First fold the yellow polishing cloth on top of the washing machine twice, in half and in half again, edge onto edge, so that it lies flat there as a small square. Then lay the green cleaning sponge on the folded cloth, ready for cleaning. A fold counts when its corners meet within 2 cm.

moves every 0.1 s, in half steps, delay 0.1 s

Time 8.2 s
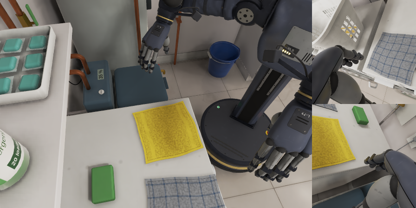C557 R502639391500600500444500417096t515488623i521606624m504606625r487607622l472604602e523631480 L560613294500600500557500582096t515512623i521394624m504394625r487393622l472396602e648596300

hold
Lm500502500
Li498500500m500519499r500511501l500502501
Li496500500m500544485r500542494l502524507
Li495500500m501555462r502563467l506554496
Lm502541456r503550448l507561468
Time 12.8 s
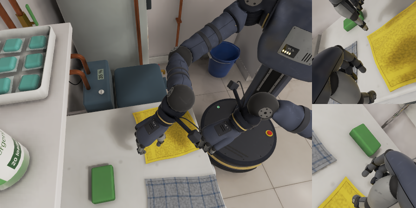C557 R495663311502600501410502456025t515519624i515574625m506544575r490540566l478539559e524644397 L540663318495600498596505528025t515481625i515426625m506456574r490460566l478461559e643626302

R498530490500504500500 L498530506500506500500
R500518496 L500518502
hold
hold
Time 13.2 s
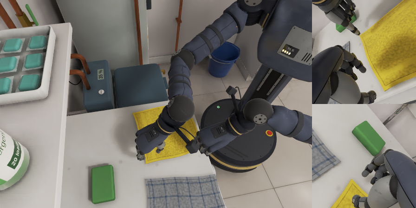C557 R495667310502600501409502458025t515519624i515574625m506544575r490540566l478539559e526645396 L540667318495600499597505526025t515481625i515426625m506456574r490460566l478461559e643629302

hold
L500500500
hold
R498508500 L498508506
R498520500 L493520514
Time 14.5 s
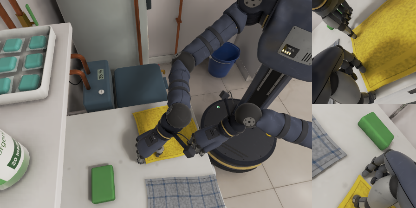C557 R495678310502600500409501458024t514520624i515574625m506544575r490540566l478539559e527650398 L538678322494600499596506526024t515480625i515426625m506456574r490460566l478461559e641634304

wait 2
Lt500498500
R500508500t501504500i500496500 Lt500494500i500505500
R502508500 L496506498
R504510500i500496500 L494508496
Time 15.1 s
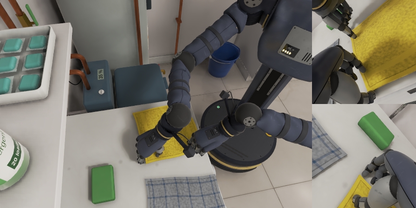C557 R495678310502600500409502458021t514521624i515571625m506544575r490540566l478539559e527650398 L538678322495600499596506526021t514478625i515428625m506456574r490460566l478461559e641634304

R504510500t501503500i500496500 L492506496t501494500i500505500
R504510502t501503500i500496500 L492506496i500505500
R504510502t501503501i500496500 L492508496t500494500i500505500
R504512502i500496500 L494508498t500494500i500505500
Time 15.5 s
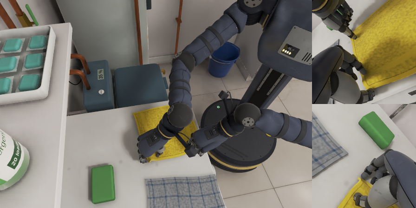C557 R496678311502600500409502458016t514525624i515568625m506544575r490540566l478539559e527651399 L537678322494600499597506526016t515475625i515432625m506456574r490460566l478461559e640634305

R504512502t501503501i500496500 L494508498t500493499i500505500
R504512502t501503500i500496500 L492508496t500493499i500506500
R504512502t501504500i500496500 L492508496t501493500i501506500
R506512502i500495500 L492508496i501506500
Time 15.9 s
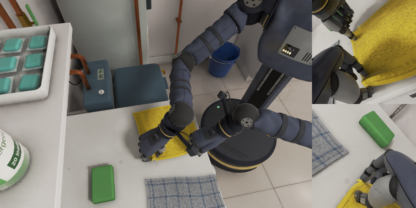C557 R497678311502600500409501458009t514529624i515563625m506544575r490540566l478539559e527651399 L535678322494600499596506526006t515469624i515438626m506456574r490460566l478461559e639634306

R506512502t501503500i500495500 L494508496t500496500i501506500
R504512502t501502501i500495500 L494508498t500494500i501506500
R504512502t501502501i501495500 L492508498t500494499i501507499
Rt501502501i501495500 Lt500494499i501507499
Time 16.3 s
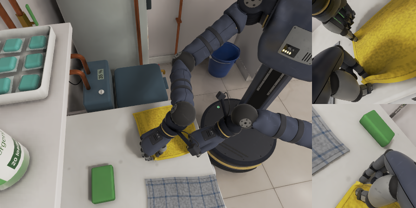C557 R498678312502600500409501458001t514534624i516558626m506544575r490540566l478539559e527652400 L534678321494600498596506526000t515464625i516444626m506456574r490460566l478461559e638634306

Rt501503501i501494500 Lt500492499i501506499
Rt501503500i501494499 Lt501488496i502511496m500500499r500500499
R500514500t501505500i501492498 Lt503470487i505528486m500500497r500500497l501500498
Rt501503499i501494498 Lt506456475i509542474
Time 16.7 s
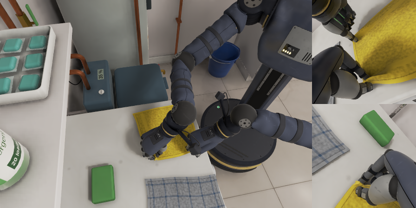C557 R498677312501600500409501458000t514536625i516555626m506544575r490540566l478539559e527652400 L534678321494600498596506526000t515463625i516446626m506456574r490460566l478461559e638634306

R500514500t503520492i504477490m500500498r500500499l501500499 Lt506454473i510544471m500500497r500500497l501500497
R500506502t505535482i508463479m500500497r500500497l501500497 L498500502m500500497r500500497
R498490504t507543475i510456471m500500497 L498486504m500500497r500500497l501500498
R493472512498500498500m500500497r500500497l501500497 L495468514498504500500m500500497r500500497l500500498
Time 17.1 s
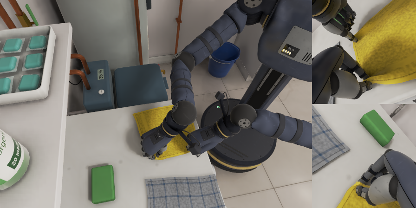C557 R499677312502600500409502458000t515538624i516552626m506544572r490540564l479539557e527652400 L534677322494600498596506526000t515461625i516446626m506456570r490460562l479461556e638633306

R493454522494498498500m500500497r500500497l500500498 L493452526496508502500m500500497r500500497l500500498
R493452532488494495500m500500497l500500498 L492452536492514502500m500500497l500500498
R491462534486494493500i510457471m500500497r500500497l500500498 L492460538490518504500m500500497r500499498l500499498
R491478526490496494500m500500497l500501498 L495478528492516502500m500500497r500499498
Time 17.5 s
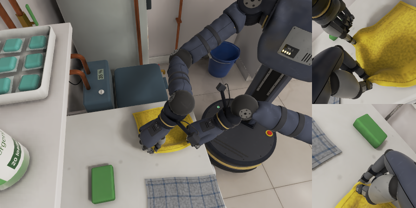C557 R497668317505600494411501455000t515540624i516553626m506544569r491540561l479539555e523651407 L532668327493600495598508518000t515461625i516446626m506456566r490460559l479461553e635629307

R496492510m500500497r500501497l500501498 L497492512m500499498l500499499
Rm500500497l500501498 Lm500499498r500499499l500499499
Rm500500497
R502498500498500500500m500501498r499501499l500501499 Lr499499499l500499499
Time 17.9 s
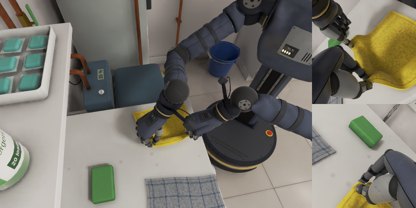C557 R496667319507599492411502454000t515540624i516553626m506544565r491541558l479541552e522651409 L531666330492599493599509512000t515461625i516446626m506455563r490459557l478459552e635628307

Rm500501498l500501499 L500500500r499499499
Rr499501499 Lr500499499
Rr500501499 Lr500498499
R500500500 L500500500500502502500
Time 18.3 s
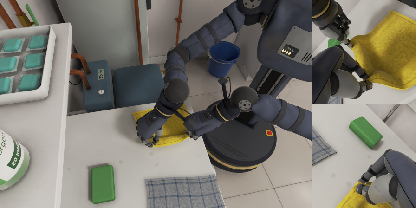C557 R496667319507599491411502454000t515540624i516553626m506545563r490542556l478542551e522651409 L531666330492599493599509513000t515461625i516446626m506455563r490458556l478458551e635628307

R496496508492496498500r500501499 L498496510494510504500
R493490518484494493500 L497490520488520505500
R491490526478492491500 L495488528486526507500
R489492528474492489500 L495492528484528509500
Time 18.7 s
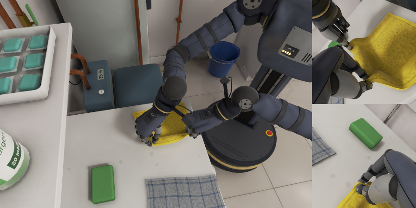C557 R496665321510598483413501451000t515540624i516553626m506545562r490543556l478542551e521653416 L531665332488599488599512502000t515461625i516446626m506455563r490457556l478458551e635627307

R489496528474492489500 L495496530484530509500e500492498
R491498526474490489500 L495498528484530509500
R491502526474490489500 L497502530484530509500t506455473
R489504528474492489500 L495504530484530509500
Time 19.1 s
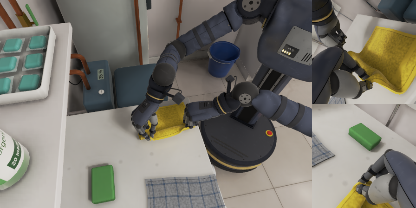C557 R494664326520592466416498445000t515540624i516553626m506545562r490543556l478542551e521658428 L529664338478595479596518478000t516461625i516446626m506455563r490457556l478458551e635627307

R489506530476492489500 L495506530484530509500
R489508528474492489500e508512556 L495506530484530509500
R489508528474490489500 L495508530484530509500
R489510528474490491500 L495510530484530509500
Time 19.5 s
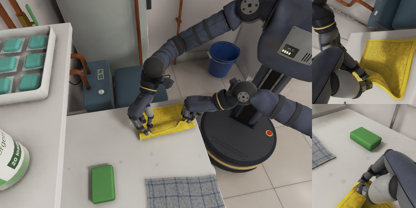C557 R492665332530582452420495441000t515540624i516553626m506545562r490543556l478542551e523661440 L527665344466590474587520455000t516460625i516446626m506455563r490457556l478458551e634627307

R489512528474492491500 L495510530486530509500
R489512528474492489500 L497510530486528509500
R489512528476492489500 L495508530484528509500i510545470
R489510528476492489500 L495508530484530507500
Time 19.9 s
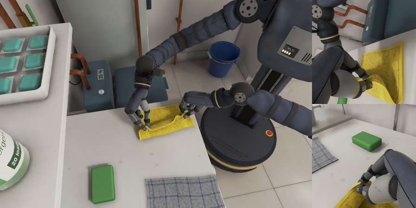C557 R489667337540569440423489437000t514540624i516553626m506545562r490543556l478542551e527665449 L526667351454584472574519435000t516460625i516446626m506455563r490457556l478458551e633627308

R489510524478492491500 L495506526486526507500
R491508520480494493500 L497506520488522505500
R496504510488496495500 L499502512494512504500
R500500502
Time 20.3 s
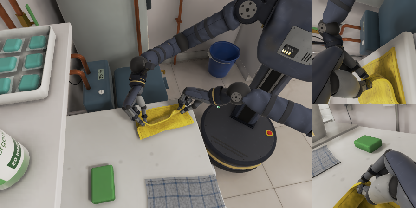C557 R487668342547557432425484435000t514540624i517552626m506545562r490543556l478542551e531668451 L524668356445579472560514421000t516460625i516446626m506455563r490457556l478458551e632625309

hold
hold
R493502522 L502504502
R486506543 L504506506
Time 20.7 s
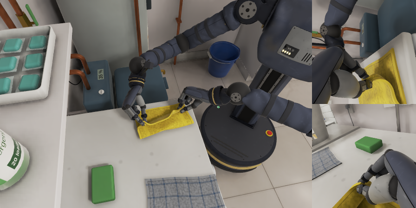C557 R487668342548556432426484435000t514540624i517552626m506545562r490543556l478542551e531668452 L524668356445579473560515421000t516460625i516446626m506455563r490457556l478458551e632625309

R488506548 L504506508
R490504536 L502504506
R493502518
hold
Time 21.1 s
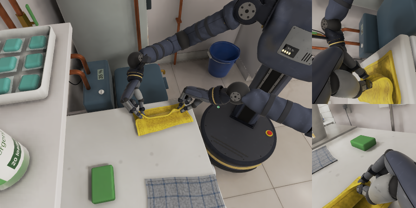C557 R485670351547556432426484435000t514540624i517552626m506545562r490543556l478542551e532668456 L524669357445579473560514421000t516460625i516446626m506455563r490457556l478458551e632626309

R500500500
hold
hold
R498498500 L504500500
R494500498 L506500500e500492498
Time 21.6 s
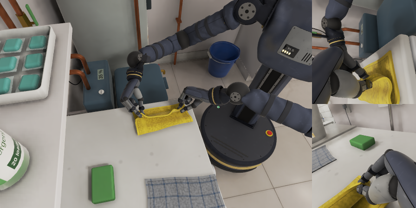C557 R485670351547556432426484435000t514540624i517552626m506545562r490543556l478542551e532668456 L524669357445579473560515421000t516460625i516446626m506455563r490457556l478458551e632626309

hold
hold
hold
R498500504490502498500 L502500502486502497500e494502506
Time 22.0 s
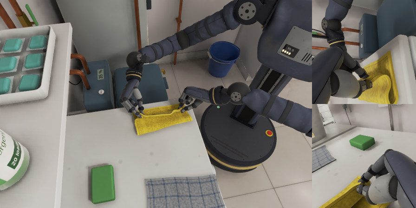C557 R484670351548556432426484435000t514540624i517552626m506545562r490543556l478542551e532668456 L525669357445579473560515421000t516460625i516445626m506455563r490457556l478458551e632625309

R498500506482502495500 L500500504472502495500e483504515
R500504508478500495500 L500500506468500493500e477506521
R500504508478500497500 L498500504470500493500e479508521
R500502504486500497500 L500500502480500495500
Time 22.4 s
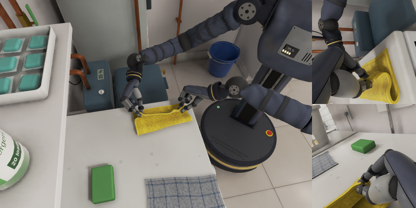C557 R484670352549546426425479437000t514540624i517552626m506545562r490543556l478542551e537673454 L525670357447575459559498420000t516460625i516445626m506455563r490457556l478458551e628626312

hold
R500500500498500500500
R500500500
hold
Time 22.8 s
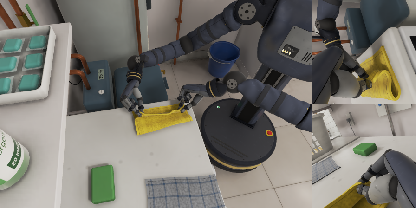C557 R484670352549542424425476438000t514540624i517552626m506545562r490543556l478542551e537674454 L525669357448573455559492420000t516459625i516445626m506455563r490457556l478458551e627626313

Rt507539477i509458472 Lt506457474i510543473
R500498502t505526487i506472485m500499503r500499502l500499501 L500500502t504470484i507533482m500500502r500501502l500501501
R500498504t502496499i501501498m500499506r500498506l500499503 L500500506t500497496i501505496m500501507r500502506l501501503
R498498508t501474501i498527500m500499510r500497506l501497506 L500500510t499517499i499484499m500500507r500503507l501502507
R495498512t502472500i498531499m500500509r500499507l501498507 L499498514t499519500i499481499m500501508r500502507l501501504
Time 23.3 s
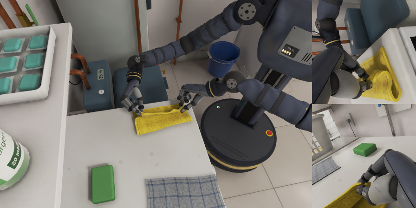C557 R484669353549542424425476438004t514532624i517558625m506544569r490540561l478540554e538674454 L524670358448573455559492420000t516463623i516443625m506456569r490459561l479460554e627626314

R489490518t501476500i498528499 L497494518t499520500i499481499
R485478525t500491499i499510499r500501503 L495490524t500508500i500493500m500501504l500500502
R481464531t500499500i500501500r500500502l500500501 L497480528t500501500m500500502r500500502
R481454533 L503470530i500502501
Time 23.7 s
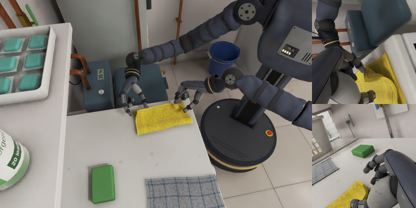C557 R480665358549542424425476438038t515511624i515583625m506544574r490540566l479539559e536671457 L524667363448573455559492420024t515480624i515426625m506457574r490460565l479460558e624626316

R485446527 L509456524l500500501
R495450520 L515444517l500500501
R504460510 L520444507
R508474504 L522454499
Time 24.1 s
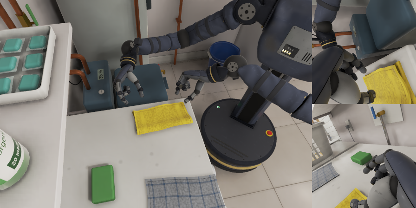C557 R478656363549542424425476438037t515512624i515582625m506544574r490540566l478539559e533667460 L526658367448573455559492420022t515479624i515427626m506457574r490460566l478460559e623620316

R506484500 L514474497
L504490498
R500500500
L500500500
